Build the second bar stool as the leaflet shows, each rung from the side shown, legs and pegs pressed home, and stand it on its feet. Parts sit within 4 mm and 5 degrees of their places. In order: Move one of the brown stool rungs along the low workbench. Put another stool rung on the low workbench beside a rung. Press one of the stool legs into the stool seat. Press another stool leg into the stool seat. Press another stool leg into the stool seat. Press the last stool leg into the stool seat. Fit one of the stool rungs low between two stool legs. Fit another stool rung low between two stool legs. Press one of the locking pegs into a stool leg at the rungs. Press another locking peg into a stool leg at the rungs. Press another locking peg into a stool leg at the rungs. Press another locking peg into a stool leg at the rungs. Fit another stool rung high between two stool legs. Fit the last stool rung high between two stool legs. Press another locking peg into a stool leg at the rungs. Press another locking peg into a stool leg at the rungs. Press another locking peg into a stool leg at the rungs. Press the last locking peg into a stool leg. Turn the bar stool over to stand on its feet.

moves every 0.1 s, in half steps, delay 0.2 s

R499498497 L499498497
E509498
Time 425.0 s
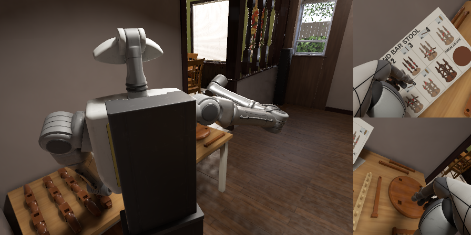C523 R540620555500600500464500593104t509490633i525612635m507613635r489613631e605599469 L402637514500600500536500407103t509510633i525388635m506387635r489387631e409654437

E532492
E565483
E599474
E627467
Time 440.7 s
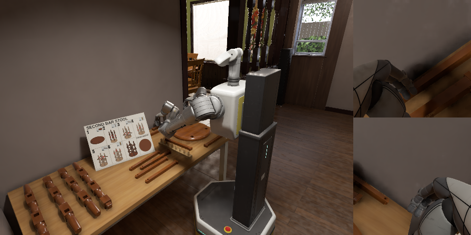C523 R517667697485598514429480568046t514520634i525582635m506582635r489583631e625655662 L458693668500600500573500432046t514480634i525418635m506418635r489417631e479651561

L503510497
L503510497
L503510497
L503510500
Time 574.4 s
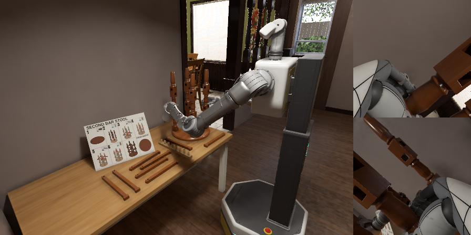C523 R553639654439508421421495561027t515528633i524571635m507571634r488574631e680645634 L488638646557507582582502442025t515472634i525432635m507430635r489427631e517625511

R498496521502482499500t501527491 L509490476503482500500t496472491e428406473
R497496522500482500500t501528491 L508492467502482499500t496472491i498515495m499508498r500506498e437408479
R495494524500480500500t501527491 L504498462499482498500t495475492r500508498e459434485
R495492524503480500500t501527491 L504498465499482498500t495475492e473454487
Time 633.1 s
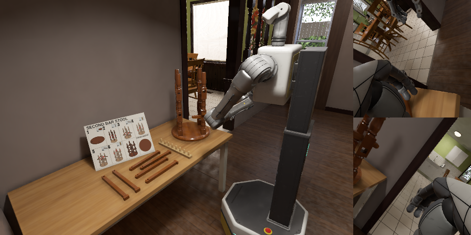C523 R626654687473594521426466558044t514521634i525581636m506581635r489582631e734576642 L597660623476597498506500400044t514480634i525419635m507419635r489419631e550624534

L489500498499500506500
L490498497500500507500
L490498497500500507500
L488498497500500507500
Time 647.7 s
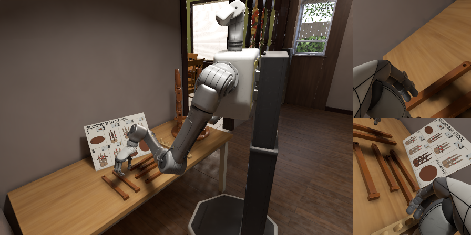C523 R510674561500600500401500512036t514525634i525577635m506577635r489578631e602615615 L418678492500600500569500573036t514475634i525423635m507423636r489422631e490632440

L482554523
L480560524
L487554519500500500500
L493544510
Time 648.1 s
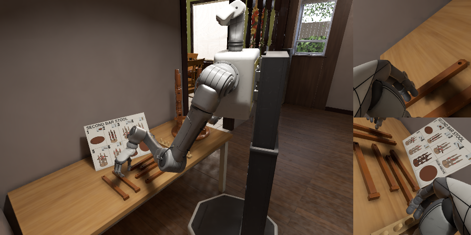C523 R510674561500600500401500512036t514525634i525577635m506577635r489578631e602615615 L415687496500600500569500573036t514475634i525423635m507423636r489422631e488631446

L498538501
L498536496
L498532496
L499524498
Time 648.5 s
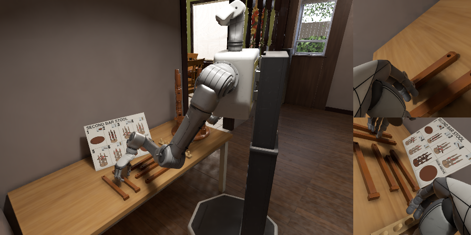C523 R510673561500600500401500512036t514525634i525577635m506577635r489578631e602615615 L414696498500600500569500573036t514475634i525423635m507423636r489422631e488631450

L500514500
L501506502
hold
hold
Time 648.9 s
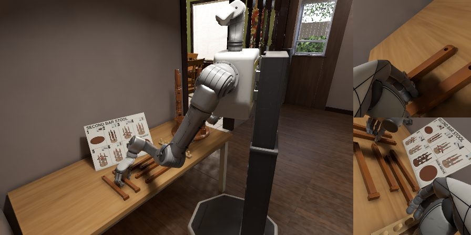C523 R510674561500600500401500512036t514525634i525577635m506577635r489578631e602615615 L413699498500600500569500573036t514475634i525423635m507423636r489422631e489631451

hold
Lt501497500i500503500m500504500r500503500
L503498497t501495500i500505500m500505500r500505500e494498496
Lm500505500
Lt501496500i500505500m500506500r500505500
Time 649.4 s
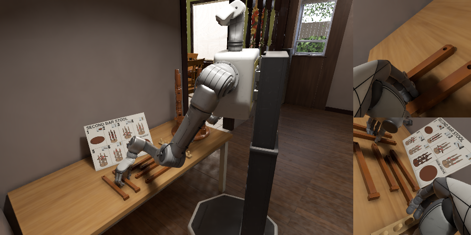C523 R510674561500600500401500512036t514525634i525577635m506577635r489578631e602615615 L413700498500600500569500573031t515473634i525426635m507426636r489425631e488631451

Lt501497500i500505500m500505500r500504500
Lt500497500i500505500m500506500r500504500
Lt500497500i500505500m500506500r500505500
Lt501496500i500505500m500506500
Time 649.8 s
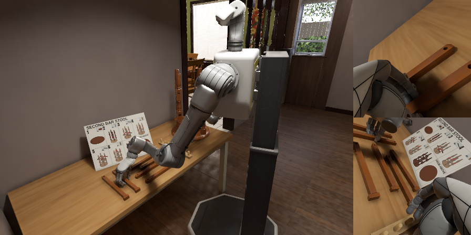C523 R510673561500600500401500512036t514525634i525577635m506577635r489578631e602615615 L414700498500600500569500573021t515469634i525432635m506432636r489430631e488631450

L502498499t500501500i500505500m500501500r500505500
Lt500496499i499503499m500502499r500505500
Lt502484495i498508497m500505497r500506500
Lt503472490i498512495m500508496
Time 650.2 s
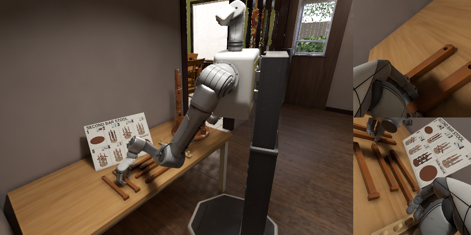C523 R510674561500600500401500512036t514525634i525577635m506577635r489578631e602615616 L414699498500600500569500573017t515469634i525436636m507435636r489436631e488631450

Lt503469488i498514494m499509496r500504498
Lt503470489i498515494r500505498
Lt503471489r500506498
Lt503472489r500505498
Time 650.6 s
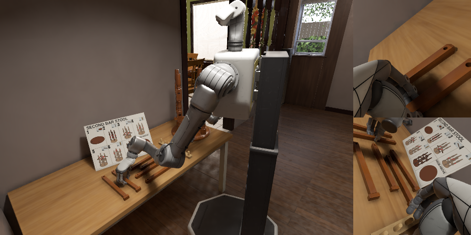C523 R510674561500600500401500512036t514525634i525577635m506577635r489578631e602615615 L414700498500600500569500573014t516467634i525436635m506436635r489437631e488631450

Lt503471489
Lt503471489
Lt503471489
Lt502471489
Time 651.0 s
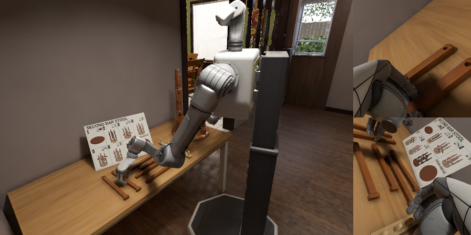C523 R510674561500600500401500512036t514525634i525577635m506577635r489578631e602615615 L414700498500600500569500573014t516467634i525436635m506436635r488437631e488631450

Lt502471489
Lt502471489
Lt502471489m500508497
Lt502471489
Lt502471489
Rr500499500 L501490497t502471489
Rt500505500i500498500m500499500 L502476499t502471489
Rt500501500i500499500 L502458499t502471489
Rt500502500i500499500 L504440498t502471489
Rt500498500 L511434484500504500500t502472489
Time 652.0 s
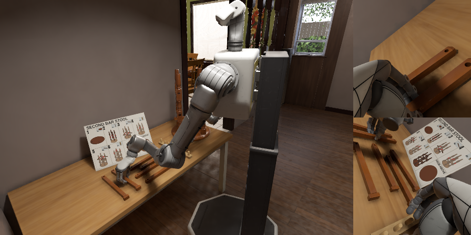C523 R510674561500600500401500512033t515527634i525576635m506576635r489577631e602615616 L414694498500600500569500573014t516467634i525436635m506436635r488437631e488631449

L521440464500512500500t501472489
R492500497500502500500 L533458442500518500500t501472489e519508415
R478500494500506500500 L543476429499522498500t501472489e528506400
R457502491500510500500 L548488420499524498500t501472489e536504392
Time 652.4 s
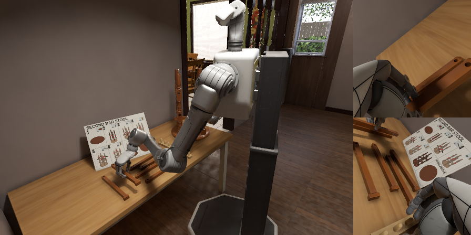C523 R509674561500600500401500513034t514525634i525576635m506576635r489577631e602615615 L419683490499600500575500566014t516467634i525436635m506436635r488437631e491632438

R438504488500514500500 L547490418500526500500t501472489e540498393
R422508486500518500500 L548490420500524500500t501472489e541490395
R409508483503520501500 L548488426499524498500t501472489e539482400
R400508481503522501500 L545488434499524498500t501472489e536480408
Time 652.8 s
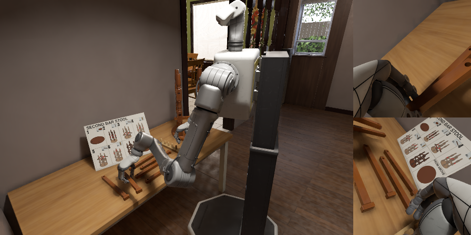C523 R498675559501600499402501522035t514525634i525576635m506576635r489577631e591622610 L427681475499600500585501553014t516467634i525436635m506436635r488437631e499632415

R399508479501524502500 L540488441500520500500t501472489e533478420
R401508483501522502500 L531490451500514500500t501472489e525478437
R401508489501522502500 L523490464500510500500t501472489
R404512490501522502500 L514494476500508500500t501472489r500505498
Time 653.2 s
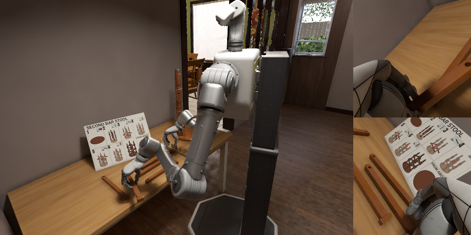C523 R477677555500600500407500537035t514525634i525576635m506576635r489577631e572630598 L435679463499600500591501541014t516467634i525436635m506436635r488437631e506627398

R405516487501524502500e413508442 L507496490t500472489
R408522484501522502500e412500438 Lt500472489
R408532479501522502500e414496433 Lt500472489
R418536482501520502500 Lt500472489
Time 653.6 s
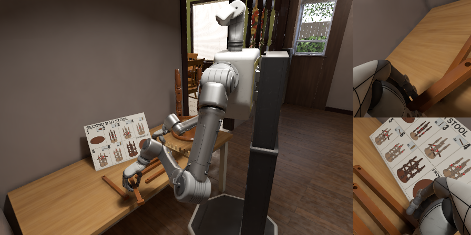C523 R456681552501600500414501552035t514525634i525576635m506576635r489577631e554631586 L437678460499600500593501537014t516467634i525436635m506436635r488437631e508625394

R428532486501516502500 Lt500472489
R444526492501512502500 Lt500472489
R460518494502510504500 Lt500472489
R477510497 Lt500472489
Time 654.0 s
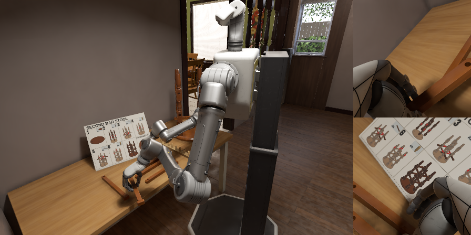C523 R440689549501600500422501562035t514525634i525576635m506576635r489577631e540629574 L437678460499600500593500538014t516467634i525436635m506436635r488437631e508625394

R491504500 Lt500472489
Lt500472489
R503498503500502500500 Lt500472489
Lt499472489
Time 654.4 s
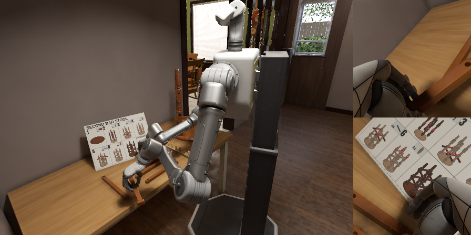C523 R437690549500600501423500564035t514525634i525576635m506576635r489577631e537629571 L437678460499600500593500538014t516467634i525436635m506436635r488437631e508625394

Lt499472489
Lt499472489
Lt499472489
R502500504 Lt499472489
L503496503t499472489r500506498
Lt499472489
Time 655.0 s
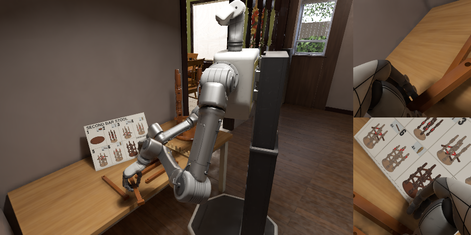C523 R437690549500600501423500564035t514525634i525576635m506576635r489577631e537629571 L437678460500600500593500538014t516467634i525436635m506436635r488437631e508625394

Lt499472489
Lt499472489m500507497
R503500501 Lt499472489
R502518504498498501500 Lt498472489r501506497
R501536506 Lt498472489
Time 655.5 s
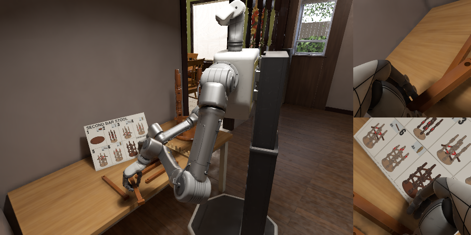C523 R437690549500600501423500564035t514525634i525576635m506576635r489577631e537629571 L437678460500600500593500537014t516467634i525436635m506437635r488438631e508626394

R500540504 Lt498472489
R501534502 Lt498472489r500505498
R503524501 Lt498472489
R503514503 Lt498472489i498514494
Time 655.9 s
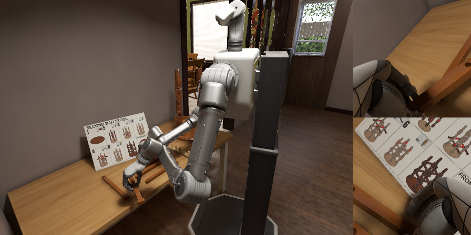C523 R437698550500600500423500564035t514525634i525576635m506576635r489577631e536629569 L437678460500600500593500538014t516467634i525436635m506437635r489438631e508626394

Lt498472489
Lt498472489
Lt498472489
Lt498472489
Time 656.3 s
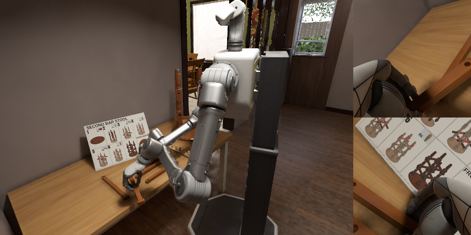C523 R437700550500600500423500564035t514525634i525576635m506576635r489577631e537629568 L437678460500600500593500538014t516467634i524436635m506436635r489438631e508626394

Rt500501500i500499500m500499500r500498500 Lt498472489
Rt501504500i500496500m500496500r500495500 Lt498472489
Lt498472489
Ri500496500m500496500r500495500 Lt497472489
Rt500503500i500496500m500496500r500495500 Lt497472490
Ri500496500m500496500r500495500 Lt497472490
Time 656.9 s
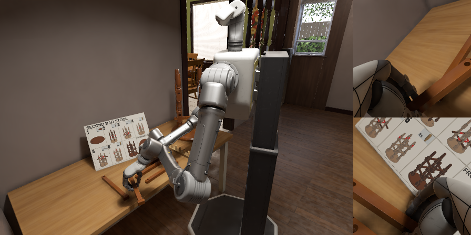C523 R437700550500600500423500564027t515529634i525572635m506572635r489572631e537629568 L437678460500600500593500538014t516467634i524436635m506436635r489438631e508626394

Rt500503500i500496500m500496500r500495500 Lt497472490
Rt501503500i500496500m500496500r500495500 Lt497472489i499514495
Rt501504500i500496500m500496500r500495500 Lt497472489
Rt500499500i500496500m500495500r500498500 Lt497472489
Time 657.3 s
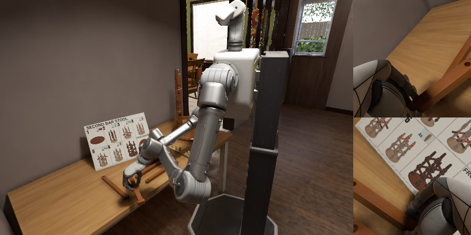C523 R437700550500600500423500564020t515531634i525567635m506567635r489566631e537629568 L437678460500600500593500538014t516467634i525436635m506436635r489438631e508626394

Ri500498500m500495500r499500500 Lt497472489r500506497
Rt500502500m500501500r500499499 Lt497472489
Rt501514497i499495498m500499499r500498499 Lt497472489
Rt503526492i498489495m500496497r500497499 Lt497472489r500505498
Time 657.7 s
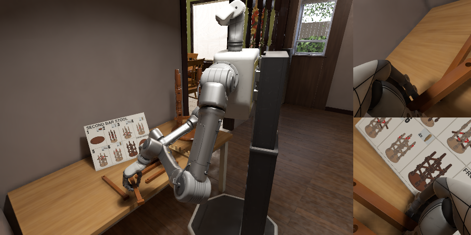C523 R437700550500600500423500564018t515530634i525564635m506564636r489564631e537629569 L437678460500600500593500538014t516467634i526436635m506436635r489438631e508626394

Rt503531488i498485494m500492496r500496499 Lt497472489
Rt503529489i498484494 Lt497472489
Rt503528490i498483494m499491497r500495498 Lt497472489
Rt503528490 Lt497472489
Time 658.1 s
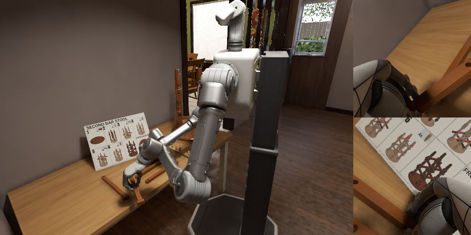C523 R437700550500600500423500564014t516534634i525564635m507564635r489564631e537629568 L437678460500600500593500538014t516467634i526436635m506436635r488437631e508626394

Rt503528489 Lt497472489
Rt503529489 Lt497472489
Rt503529489 Lt497472489
Rt503529489 Lt496472489
Rt503529489 Lt496472489
R502496499t503529489 Lt496472489
R502482499t502529489e496496511 Lt496472489
R502462499t502529489m500492496 Lt496472489
R503438501t502529489r500496499 Lt496472489
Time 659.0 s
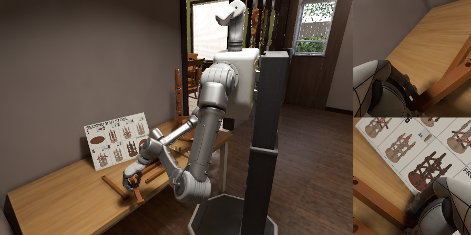C523 R437699550500600500423500564014t516533634i525564635m506564635r489563631e537629569 L437678460500600500593500538014t516467634i526436635m506436635r488437631e508626394

R509428505t502529489 Lt496472489
R535434511500496500500t502529489 Lt496472489
R566450515500492500500t502529489e555512550 Lt496472489
R591470517500488500500t502529489r500495498e575516557 Lt496472489
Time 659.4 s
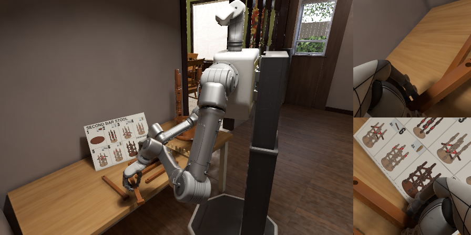C523 R438687550500600500423500564014t516533634i525564635m506564635r489563631e540629574 L437678460500600500593500537014t516467634i526436635m506436635r488437631e508626394

R603486516500486500500t502529489e585514554 Lt496472489
R606496521501486497500t502529489 Lt496472489
R603498527501486497500t502529489 Lt496472489
R601502526499486498500t502529489m500493497r500496499 Lt496472489
